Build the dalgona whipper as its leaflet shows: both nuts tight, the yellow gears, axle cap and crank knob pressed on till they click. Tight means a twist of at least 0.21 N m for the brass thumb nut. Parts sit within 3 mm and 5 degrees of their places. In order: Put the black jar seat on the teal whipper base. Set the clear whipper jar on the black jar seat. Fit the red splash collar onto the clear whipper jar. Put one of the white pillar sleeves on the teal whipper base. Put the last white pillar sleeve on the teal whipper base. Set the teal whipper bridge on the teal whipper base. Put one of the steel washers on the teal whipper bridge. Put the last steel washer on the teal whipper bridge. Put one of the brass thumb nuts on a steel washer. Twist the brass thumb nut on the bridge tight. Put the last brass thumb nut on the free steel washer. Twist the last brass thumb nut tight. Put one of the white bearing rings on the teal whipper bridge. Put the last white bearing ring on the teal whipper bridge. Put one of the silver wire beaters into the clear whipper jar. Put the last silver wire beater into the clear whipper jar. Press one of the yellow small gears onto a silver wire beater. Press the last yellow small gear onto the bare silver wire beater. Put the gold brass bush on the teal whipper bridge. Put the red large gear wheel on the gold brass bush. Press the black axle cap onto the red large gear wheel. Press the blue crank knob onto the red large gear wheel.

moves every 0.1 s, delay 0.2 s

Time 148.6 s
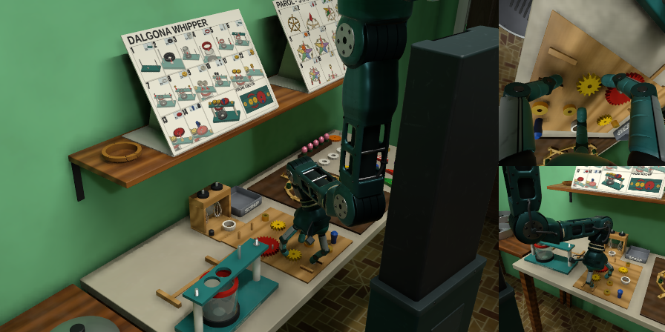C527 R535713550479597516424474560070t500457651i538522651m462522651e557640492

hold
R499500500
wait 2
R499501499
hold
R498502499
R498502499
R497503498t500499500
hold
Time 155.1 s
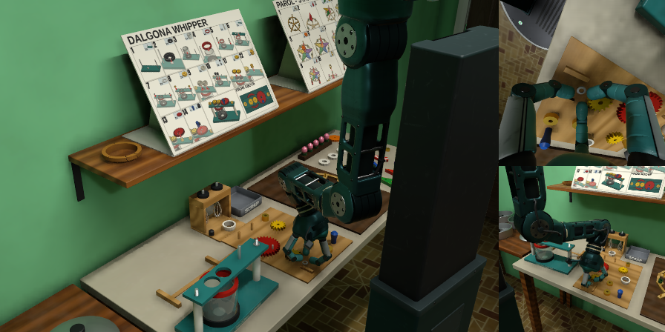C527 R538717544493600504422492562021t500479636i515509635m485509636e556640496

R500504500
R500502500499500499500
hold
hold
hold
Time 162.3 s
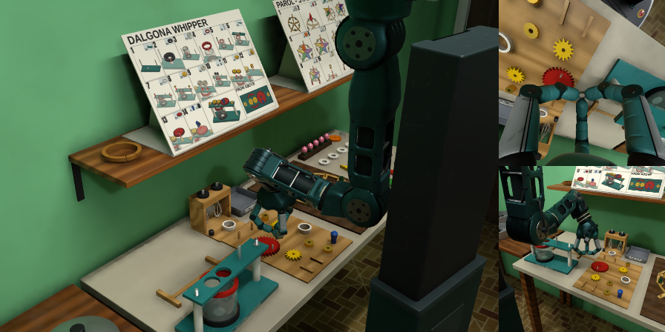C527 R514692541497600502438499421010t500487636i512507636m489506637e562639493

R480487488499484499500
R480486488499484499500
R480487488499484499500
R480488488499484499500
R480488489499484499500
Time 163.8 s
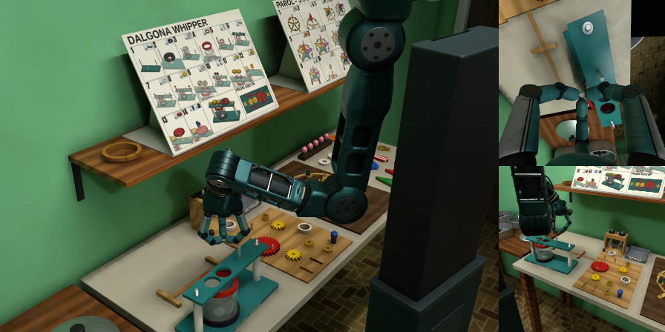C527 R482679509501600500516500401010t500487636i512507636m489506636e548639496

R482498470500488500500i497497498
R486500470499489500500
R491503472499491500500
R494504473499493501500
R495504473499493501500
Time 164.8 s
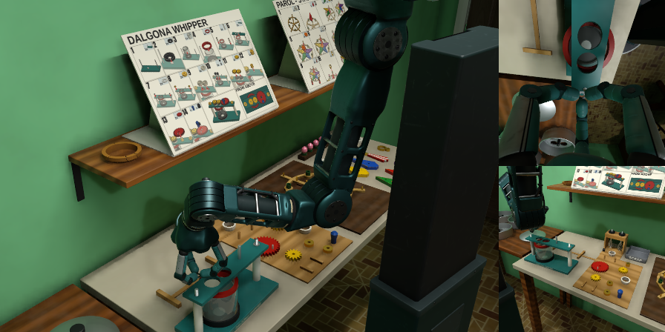C527 R472681478501600501550500413010t500487636i512507636m489506636e539638489

hold
hold
hold
hold
R499501499
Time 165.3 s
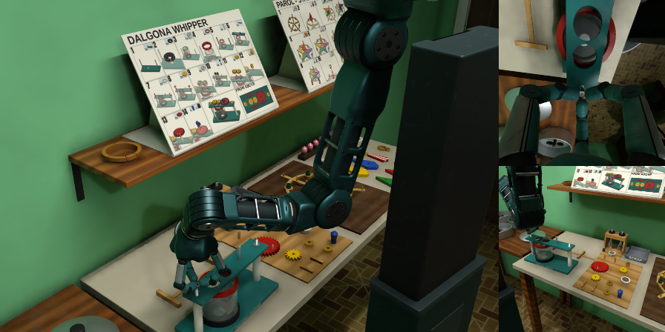C527 R471684477501600500550499413010t500487636i512507636m489506636e539638489

R499503499
R499503499
R499503499
R500504500
R500504500
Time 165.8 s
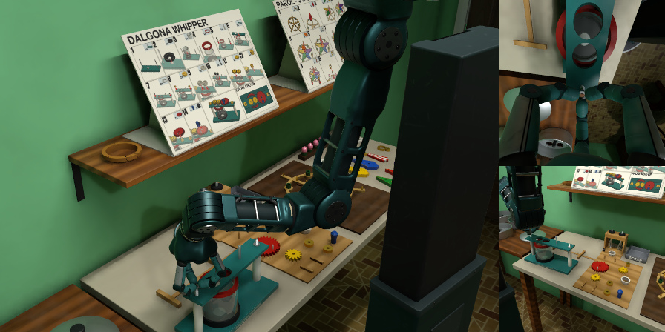C527 R471685477501600500550499413010t500487636i512507636m489506636e539638489

R500504500i497497497m504497496
R500504500i497497497m504497496
R501505500i497497498
R501505501i497497498m504497497
R500504500t500502499i498498499m502498498
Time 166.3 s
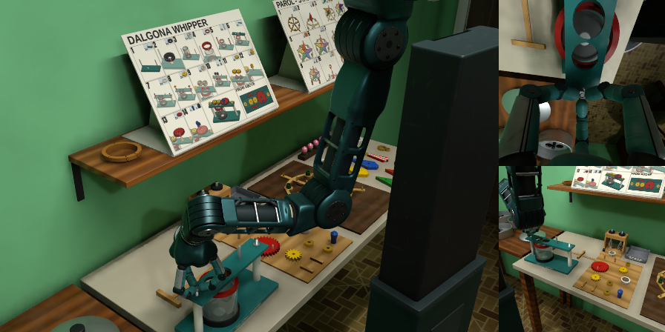C527 R471687477501600500550499413010t500487636i512507636m489506636e539638489

R500505500i498498499
R500505500i498498499
R500504500i498497499
Ri498497499
R500501500i498497498
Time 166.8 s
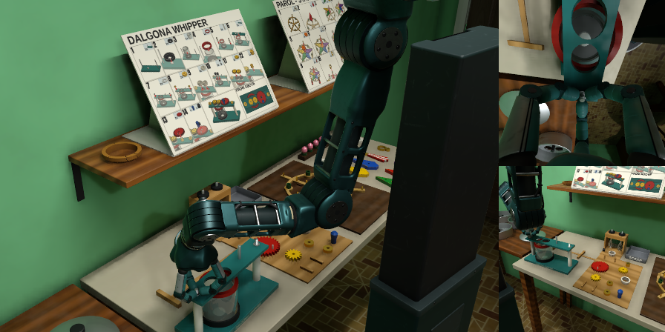C527 R471690477501600500550499413010t500487636i512507636m489506636e539638489

Ri498497498
Rt500502498i498497498m502498498
Rt500502499i498498499m502498499
Rt500501500i499499500m501499500
Rt500499500i501500500m499500500
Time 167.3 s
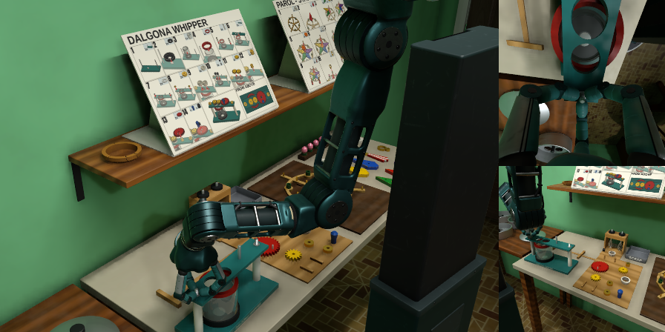C527 R471690477501600500550499413010t500487636i512507636m489506636e539638489

Rt500498500i501501500m499501500
Rt500497500i502501500m498501500
Rt500494500i505503500m494503500
Rt500492500i507504500m492505500
hold
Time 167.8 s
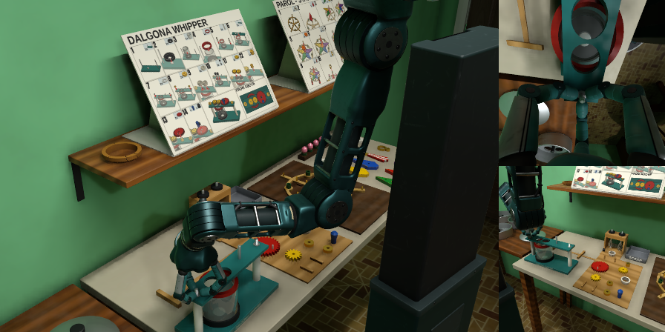C527 R471690477501600500550499413016t500483636i514508637m487508636e539638489

hold
hold
R500499500
R500494501
R500488502
R500483501
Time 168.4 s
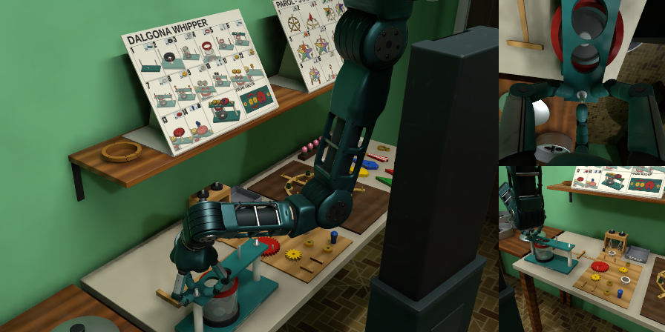C527 R471690477501600500550499413030t500477636i520511637m480511636e539638489

R500479501
R502476504
R504476507
R504485506
hold
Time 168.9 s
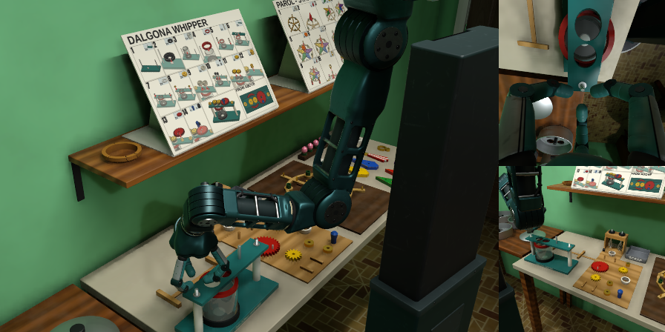C527 R472679478501600500550499413030t500477636i520511637m480511636e539638489

hold
hold
hold
hold
Rt500498503i502501502m498501503
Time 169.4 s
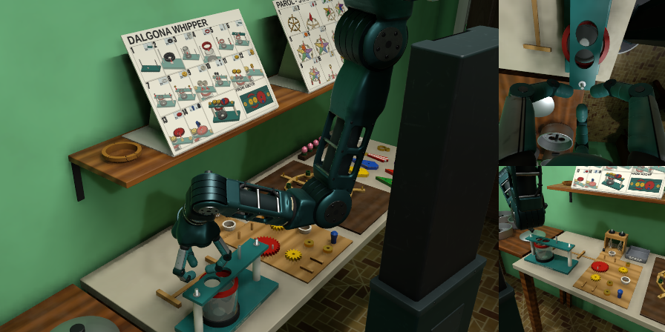C527 R472677479501600500550499413030t500477636i520511637m480511636e539638489

Rt500485511i513508511m487508511
Rt500463517i532519517m468519517
Rt500449513i545526513m455526513
Rt500461504i539523504m461523504
Rt500475498
hold
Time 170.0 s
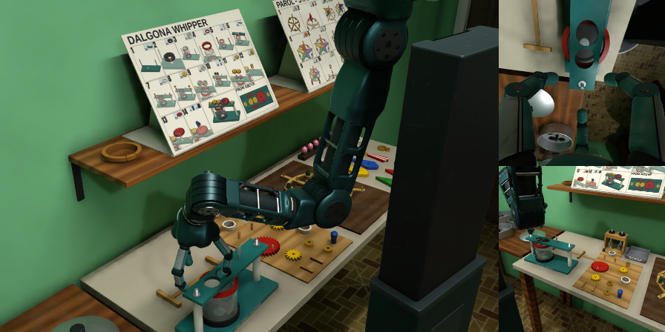C527 R472677479501600500550499413118t500432655i558533655m442533655e539638489

hold
hold
R505497517501504500500t500509500i496498500m504497500
R509493534501509500500t500511500i494496500m507496500
R512493541500511500500t500512500i490494500m510494500
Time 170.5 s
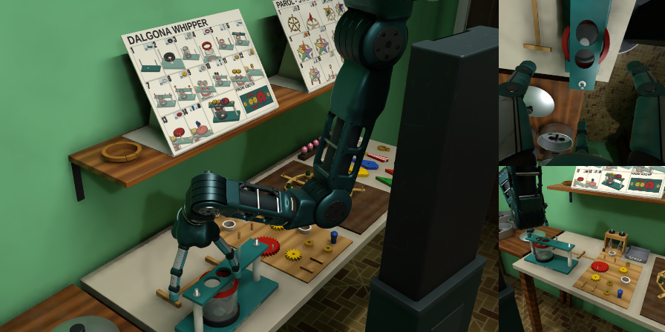C527 R473676480501600500549499413148t500416652i572542653m428542652e540638490

R512494540500512500500t500508500i491495500m510494500
R512494539500512500500t500506500i491495500m510494500
R513493539501511500500t500504500i491495500m510494500
R518496539501513500500t500505500i491495500m510494500
R522501538501515500500t500506500i491495500m510494500
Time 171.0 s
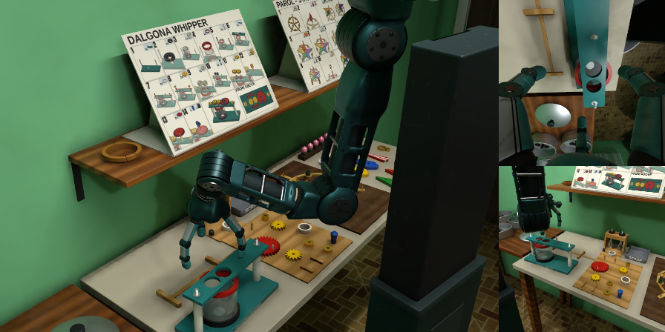C527 R479673502501600499530499405118t500432653i559534653m443533653e545639495

R524504538501515500500t500507500i491495500m504498500
R524506538501515500500t500508500i491495500m505497500
R523507538501516499500t500508500i492495500m504498500
R522506538501516499500t500508500m506496500
R523505538501515500500t500508500i496498500
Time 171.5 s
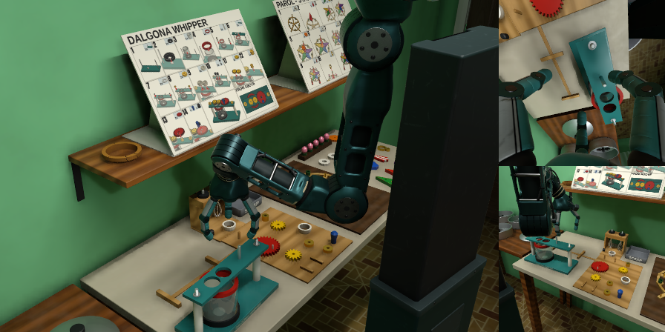C527 R491674523500600499503499400092t500442653i545526653m454527653e552640497

R525506537501515500500t500509500i495497500m506497500
R529513531501514500500t500511500
R532521524501512499500t500506500i495497500m506496500
R533524520501511499500t500505500i495497500
R532524519501511500500t500506500i495497500m505497500
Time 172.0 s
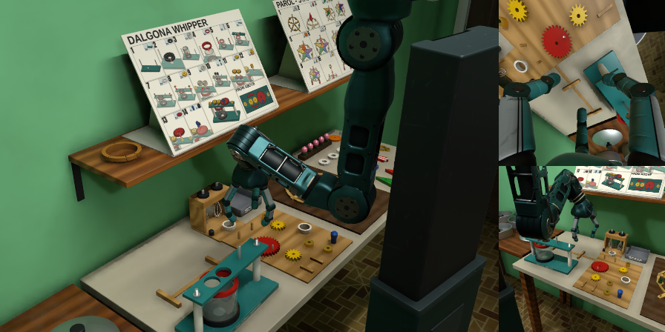C527 R505679542500600499475499403071t500457653i538522653m461523653e557640495

R530522520501512500500i495497500m505497500
R529521520501512499500t500506500i495497500m505497500
R529521520501511499500t500506500i495497500m505497500
R530522519500511500500t500506500i495497500m505497500
R527523516500509500500t500501499i498499499m502499499
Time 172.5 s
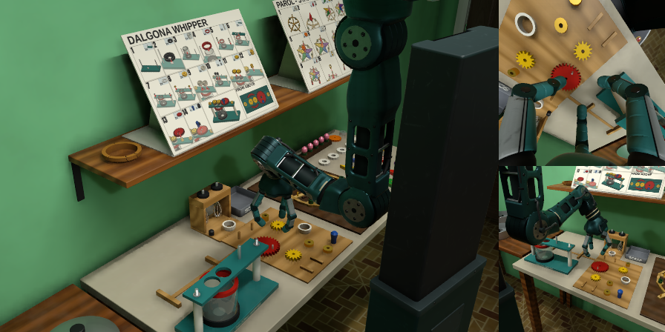C527 R521691553501600499455500411055t500465653i530518653m469518653e561639491

R523522512501507499500t500505499i494496498m505497499
R522522510501506499500t500501500i499499500m502499500
R523521509501506500500t500502499i497498499m503499499
R523521509501506500500t500505498i494496498m506497498
R521520509501506499500t500500501i501500500m501500500
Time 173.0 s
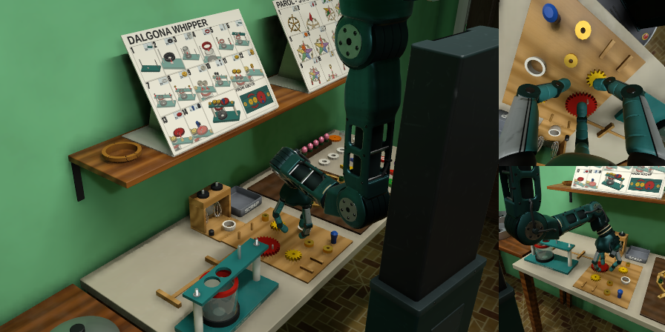C527 R535704560500600499442499419042t500471652i525514652m474515652e559639490

R512512506t500499501
R504503502
R500500500500500500500m499501501
hold
hold
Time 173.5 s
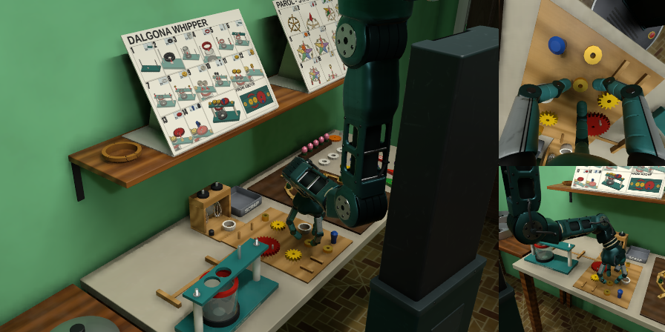C527 R542710563501600500437500423041t500471652i525514652m475514652e558639491

R500500500
R501502501
R501505501
R501506502
R502505502
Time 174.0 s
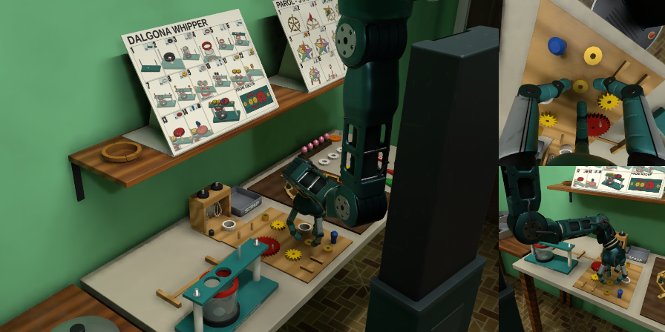C527 R542711563500600499437500423042t500471652i525515652m475515652e558640491

R502505501
R501506500
R500506500
R500506500
R500504500
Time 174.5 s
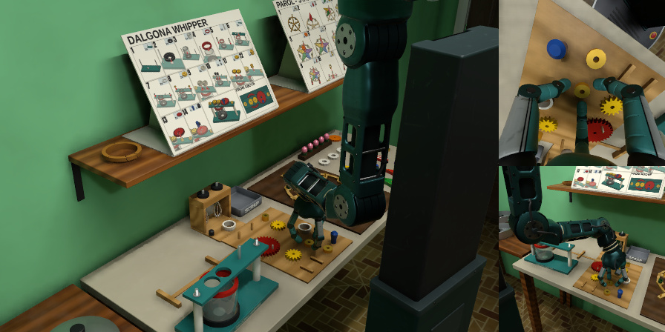C527 R543714564500600499436500423042t500471652i525515652m475515652e557640492

R500502500
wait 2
Rt500503500i498499500m503498500
Rt500505500i497498500m504498500
Rm504498500
Rt500505500i497498500m504498500
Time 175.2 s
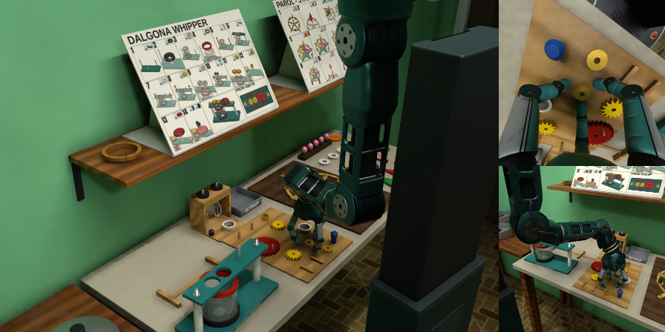C527 R543715564500600499437500423038t500474652i524514652m477514652e557640492

Rt500505500i497498500m504498500
Rt500505500i497498500m504498500
Rt500505500i497498500m504498500
Rt500505500i497498500m504498500
Rt500499500i497498500m501500500
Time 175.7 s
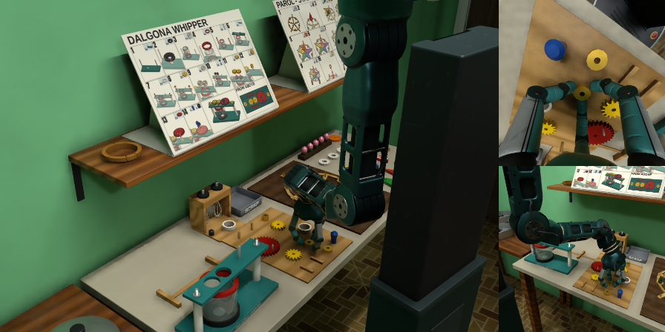C527 R543715564500600499437500423026t500481653i520511652m481511653e557640492

Rt500501499i500500501m501499499
Rt500507497i494497497m508496496
Rt500512495i488493494m514492493
Rt500514494i484491491m518490491
hold
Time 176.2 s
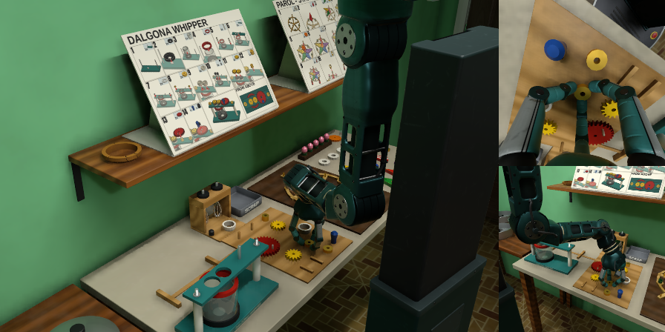C527 R543716564500600499436500423022t500483652i518510652m482510652e557640492

hold
R500495501i486492493
R501490501
R501488500
R499488498
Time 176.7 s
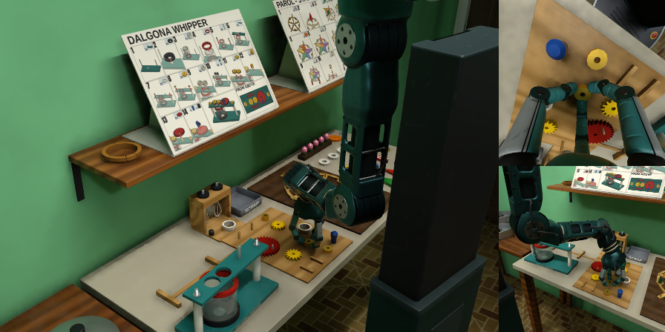C527 R543713564500600499437500423021t500483652i517510651m482510652e558640492

R491483492500496500500
R482477486500493500500
R477474483500491500500
R476474482499491500500
R476474483499491500500
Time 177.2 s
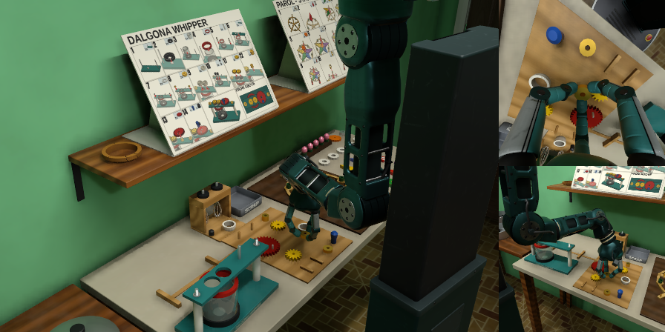C527 R537703559501600500443501418021t500483652i517510651m482510652e561639488

R477475484499491501500
R478477483499491501500
R480480482499491500500
R481482480500491500500
R480483479500490501500
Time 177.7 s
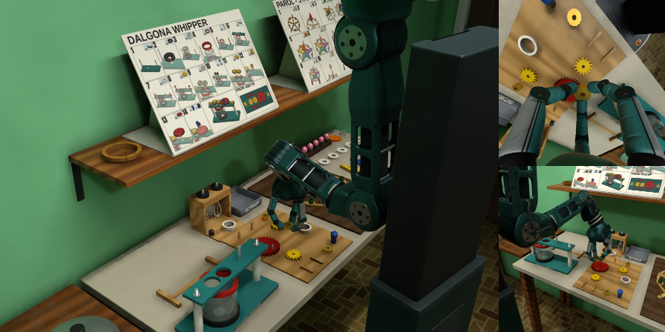C527 R525690549501600500458500409021t500484652i517510651m482510652e565639488

R480483479499490501500
R480483479499491500500
R480483480499491500500
R481485480499491500500
R484491481499493500500
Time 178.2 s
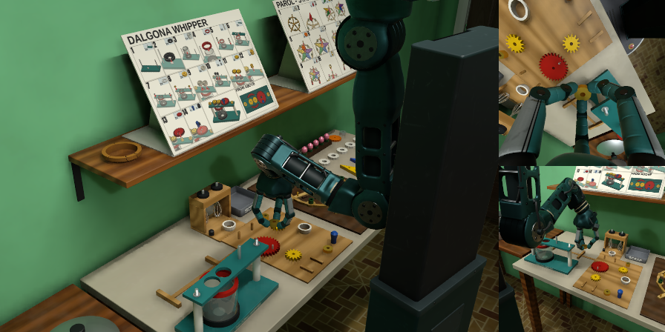C527 R514681538501600500475500403021t500484652i517510651m482510652e566639491

R486496481500495501500
R487499481500495501500i486493493m517489491
R488500481499496500500
R491503486499498500500i486493493m517489491
R494506491i486493493m517489491
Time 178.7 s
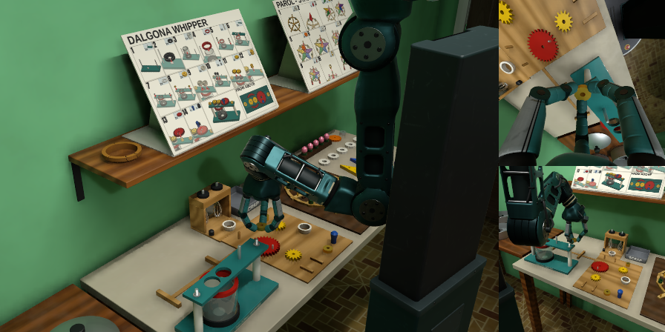C527 R507678527501600500485500401021t500484652i517510651m482510652e565639494

Ri486493493m517489491
Ri486493493m517489491
Ri486493493m517489491
R500500500i486493493m517489491
Ri486494493m517488491
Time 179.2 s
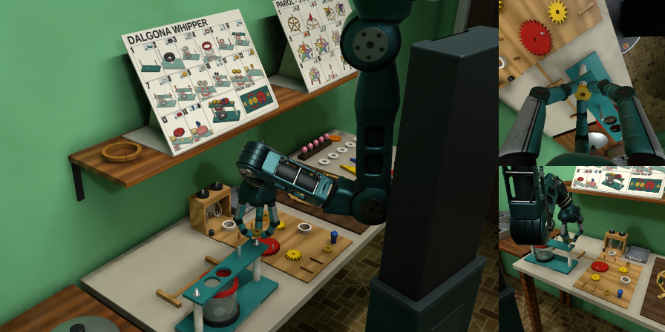C527 R505680525500600500486500401021t500484652i517510651m482510652e565639495

R499501500i486494493m517488490
R499502499t499512494i486494493m517488490
R499503499t499512494i486494493m516488491
R499502500t499512494i486494493m516488491
R500502500t499512494i486494493m517488490
R500502500t499512494i486494493m517488490
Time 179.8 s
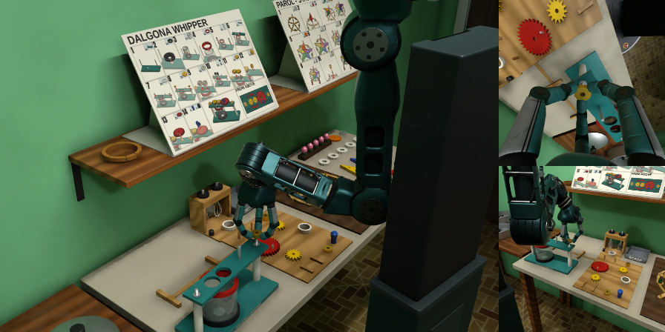C527 R505681525500600500486500401021t500484652i517510651m482510652e565639495

R500502500t499512494i486494493m516488490
R500502499t499512494i486494493m516488491
R500502500t499512494i486494493m516488491
R500503500t499512494i486494493m516488491
R500503500t499512494i486494493m516488491
